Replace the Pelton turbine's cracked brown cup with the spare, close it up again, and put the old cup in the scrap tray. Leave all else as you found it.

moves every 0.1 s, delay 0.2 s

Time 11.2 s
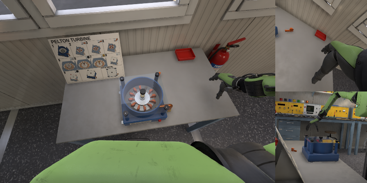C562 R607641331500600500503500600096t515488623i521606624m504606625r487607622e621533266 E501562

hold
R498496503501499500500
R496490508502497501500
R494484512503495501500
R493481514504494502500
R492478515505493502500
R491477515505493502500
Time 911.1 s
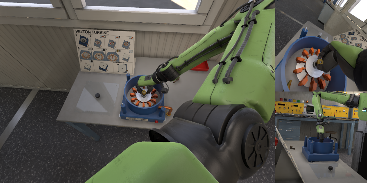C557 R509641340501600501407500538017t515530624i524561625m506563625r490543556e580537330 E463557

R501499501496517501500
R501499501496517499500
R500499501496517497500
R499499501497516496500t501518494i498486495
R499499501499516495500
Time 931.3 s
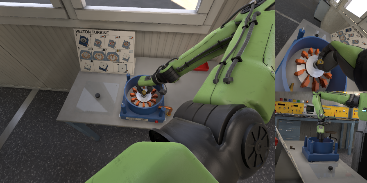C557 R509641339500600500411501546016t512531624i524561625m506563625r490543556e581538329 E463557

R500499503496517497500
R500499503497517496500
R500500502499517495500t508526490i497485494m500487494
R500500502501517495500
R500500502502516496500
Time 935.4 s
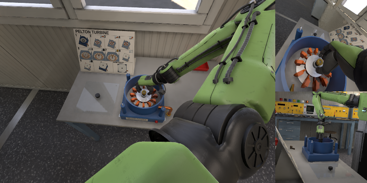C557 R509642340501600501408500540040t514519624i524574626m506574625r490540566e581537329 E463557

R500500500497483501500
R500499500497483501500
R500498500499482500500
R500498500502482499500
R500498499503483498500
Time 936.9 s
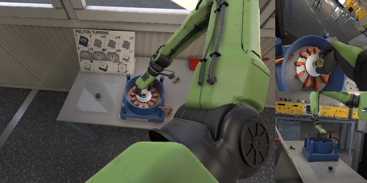C557 R510641339505600508414509450040t514519624i524574626m506574625r490540566e556525339 E463557

R499500499499487499500
R500501500499487499500
R500501500499490499500
hold
R500499500500499500500
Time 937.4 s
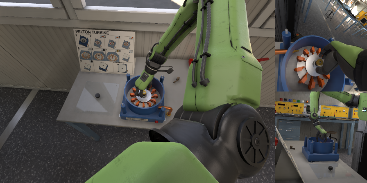C557 R510641339505599509428510431040t514519624i524574626m506574625r490540566e549524341 E463557

hold
Rt501505500i500495500m500495500
hold
Ri500495500m500495500
Rt500503500i500494500m500495500
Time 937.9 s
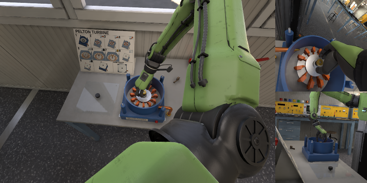C557 R510641339505599509431510428036t515521624i524572626m506572626r490540566e547524341 E463557

Rt500503500i500495500m500495500
Ri500494500m500495500
Rt500503501i500494500m500494500
R500500500t500503501i500499500m500499500
Rt500504500
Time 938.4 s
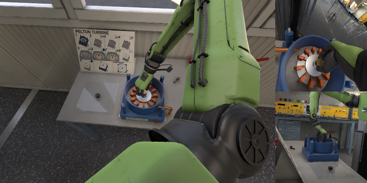C557 R510641339505599509431510428024t515526624i524564626m506565626r490540566e547524341 E463557

Rt500502499i500498499m500498499
Rt500511497i499491498m500492497r500500499
Rt501521494i498485496m499487495r500500497
Rt503528490i497482494m499483493
Ri497484494m499485493r500500497
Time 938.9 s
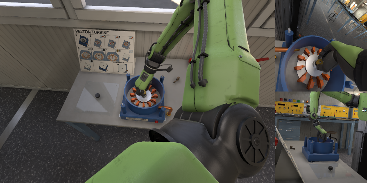C557 R510641339505599509431510428018t515529624i524562626m506563626r490540565e547524341 E463557

R500500501501503500500t503528489m500485493r500500497
R500500501501508500500
R500500501501512501500t502527489r500500497
R500500501501513501500
R501500501500514502500m498484493r500501497
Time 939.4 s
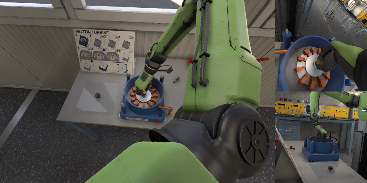C557 R510641339506599509424510435017t515530624i524561626m507563626r490540560e550524341 E463557

R501500501500515502500
R500500502499516502500
R500500502499516502500t506526490m499483492r500501499
R500501503499516502500
R501502503498517503500t505521492m499485493r500501499
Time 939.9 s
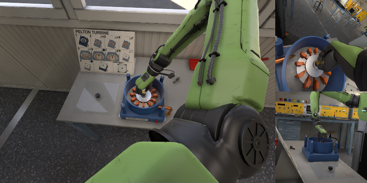C557 R510640339505600507410508457010t513536622i524559625m506563626r490541557e560526339 E463557

R501502503498518503500
R502503502497518503500
R502503503497518503500
R502504504497518503500
R503505504497518502500
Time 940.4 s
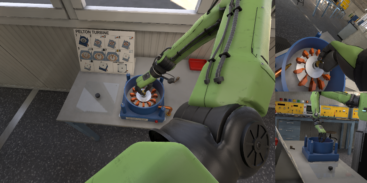C557 R509640339502600502401502486007t509536622i523555624m506561625r490542556e570530336 E463557

R503506503497519502500
R503507503499519501500
R503507503501519500500
R503507503502520500500
R504506504501520500500
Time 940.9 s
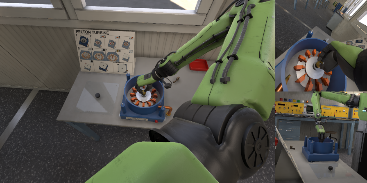C557 R508640340500600500402500517006t504536621i523552623m506560624r490542556e576534333 E463557

R505505504500519500500
R506504505498519500500
R506503504496519501500
R506503504495519501500
R505502504496519499500
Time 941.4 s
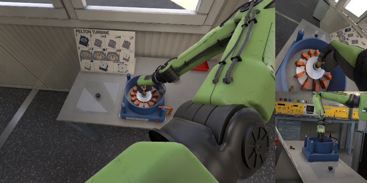C557 R508640340500600499412501548003t501538620i523552622m506560624r490542556e580537330 E463557

R504502504496519497500
R504503503497519495500
R503503503499518494500
R503503503501517495500
R504503502502517496500t516519494i497491497m499482494r500501500
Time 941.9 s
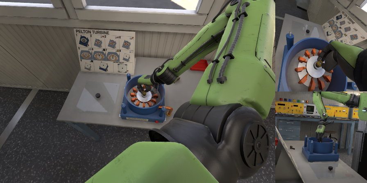C557 R509640340503600492431508572002t500541620i524553623m506563625r490542556e570531336 E463557

R504503502503517497500
R504504502504516498500
R504505502504516499500
R505506502504515501500m500480491
R506506503503512501500
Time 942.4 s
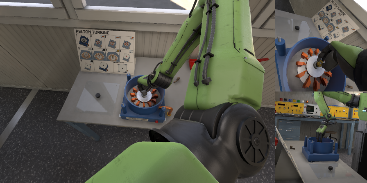C557 R508640340504600495450507587001t499542620i524552623m505564627r490543556e556527341 E463557

hold
hold
hold
Rt517514496i499497499m501484493
Rt515498502i500509502m501496497r500498504
Rt514479505i500525503m501511499r500497507
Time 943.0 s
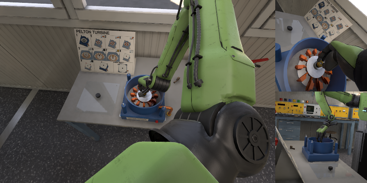C557 R508640341502600498461503592000t498542619i523550623m505564627r490543556e546528344 E463557

R506505503t512472505i500529503m500516499r500499507
Rt511470503i500528502m500515499r500499506
R502505500499501500500t512468503m500508500
Rt511464503i500504500m500502500
Rt511462504i500499500m500499500
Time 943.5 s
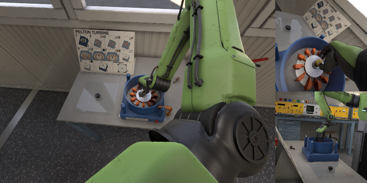C557 R509641341502600499462502592031t511535619i524579625m506580625r490541565e545528343 E463557

Rt513459503
Ri500499500
Rt497505501
Rt492518502
Rt493518501
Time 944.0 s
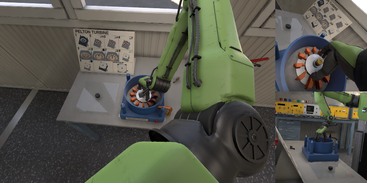C557 R509642340503600498462503593073t524493622i524580625m506580625r490540566e545528343 E463557

hold
Rt499504500
R500498500
R500491500e502492500
R500483500e501483500
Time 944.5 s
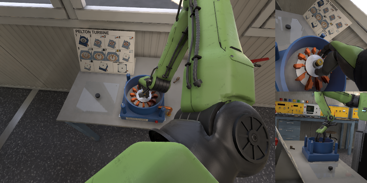C557 R509642340503600498462503593053t515513624i524580625m506580625r490540566e545528343 E463557

R500475500e505477499
R499473500e508476498
R499473500e506476499
R500477500e499477500
R500485500e491481502
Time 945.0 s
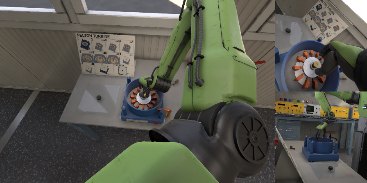C557 R509640341502600498462502592052t515513624i524580625m506580625r490540566e548527342 E463557

R499494500
R499499500
hold
hold
hold
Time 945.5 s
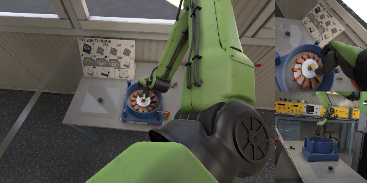C557 R509641340503600498462503593052t515513624i524580625m506580625r490540566e546528343 E463557

R500500499499499499500
R500500499499497499500
R500500500498494498500
R501500500498492498500
R501499501497489498500
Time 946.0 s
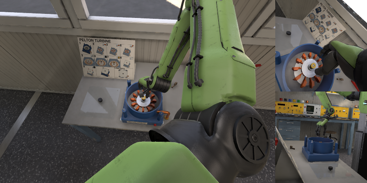C557 R509641340504600497459504591052t515513624i524580625m506580625r490540566e548528342 E463557

R500499500497487499500
R500499500497485499500
R500499500498484500500
R500498501499484501500
R499499500499484501500
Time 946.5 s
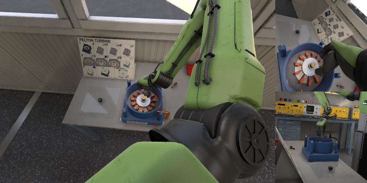C557 R509641340507600494440509579052t515513624i524580625m506580625r490540566e561529339 E463557

R499499500500484502500
R499499499501484503500
R499499500501485503500
R499499499501486503500
R499499500502488503500
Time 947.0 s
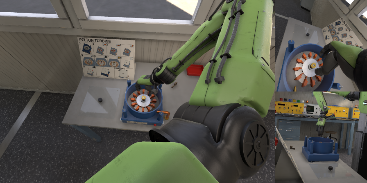C557 R509641340505600496419506558052t515513624i524580625m506580625r490540566e574533333 E463557

R499500500502490503500
R500500500501493503500
R500500500501496502500
hold
hold
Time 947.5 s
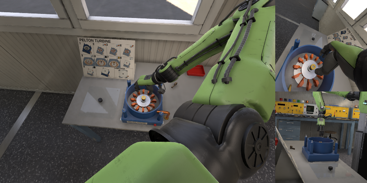C557 R508641340500600499409501542052t515513624i524580625m506580625r490540566e580537330 E463557

hold
hold
B502500504
B508500515
B516500529
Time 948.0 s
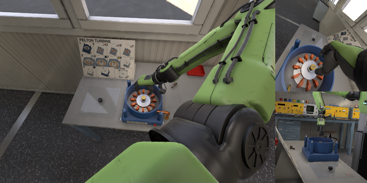C557 R508641340500600500409500542052t515513624i524580625m506580625r490540566e579537330 E463557

B525501541
R496501502 B531501550
B536501556
R499500500500499500500 B537501561
B537501563
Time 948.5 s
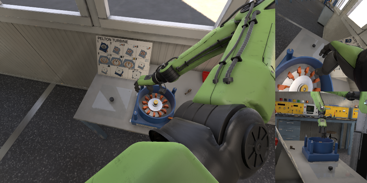C557 R508641340500600500409500542052t515513624i524580625m506580625r490540566e576537333 E463557

R499499499 B535501561
B531500554
B524500543
B516500530
B508499515
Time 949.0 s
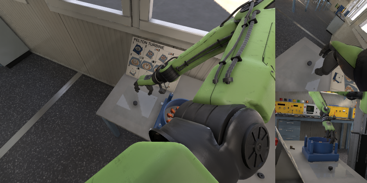C557 R508641339500600499409501541052t515513624i524580625m506580625r490540566e578536331 E463557

R503500498
hold
R501500499500501500500
hold
hold
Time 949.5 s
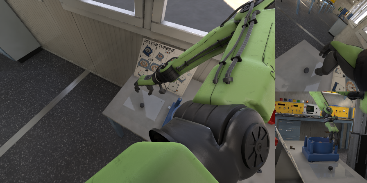C557 R508641340500600500409500541052t515513624i524580625m506580625r490540566e580537330 E463557

hold
hold
hold
hold
R499499501 B500500500
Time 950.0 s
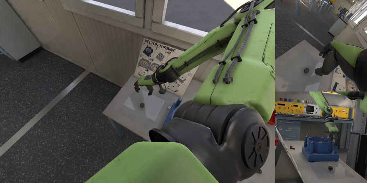C557 R508641340500600499409500542052t515513624i524580625m506580625r490540566e580537330 E463557

R498499502
R498498502500499500500
hold
R499498500
hold
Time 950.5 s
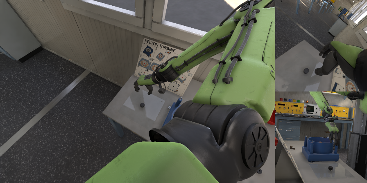C557 R508640340500600499409501541052t515513624i524580625m506580625r490540566e579536330 E463557

hold
R500500500
hold
R500503500
R500508500e500508500
R500515500e500515500
R500520500e500520500
R499525500e500523500
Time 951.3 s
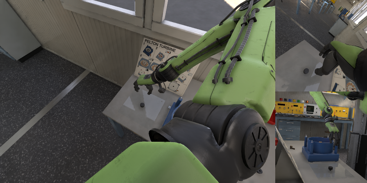C557 R508640340500600499409501541052t515513624i524580625m506580625r490540566e579537330 E463557

R499529500e501524500
R499529500e501524500
R498526500e500523500
R497526501e500523500
R496525501e500522500
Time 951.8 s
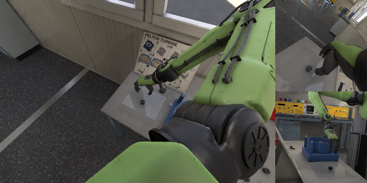C557 R509641340501600499409501541052t515513624i524580625m506580625r490540566e579537330 E463557

R497525500e500522500
R497526500e500523500
R497526500e500523500
R497526500e500523500
R497525500e500523500
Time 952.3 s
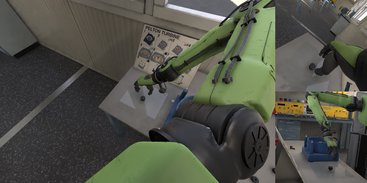C557 R509641340501600499409501541052t515513624i524580625m506580625r490540566e579537330 E463557

R497525501e500522500
R497525501e500522500
R497524500e500522500
R497520500e499521500
R498513500
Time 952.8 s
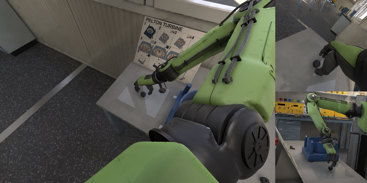C557 R508641340500600499409501541052t515513624i524580625m506580625r490540566e579537330 E463557

R499505500
hold
hold
hold
R500501500
